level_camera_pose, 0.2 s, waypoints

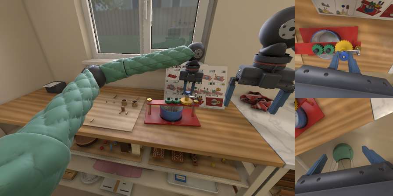R 319 198 313, 0 100 0, 93 0 -37, 110. L 225 282 588, 0 100 0, 94 0 -33, 26. Base. Camera 460, 0 48 88, 100 1 0
R580550328500600500593500463110 L556571397500600500594500467026 B500500500

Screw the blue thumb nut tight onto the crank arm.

L556571397500600500567500426015
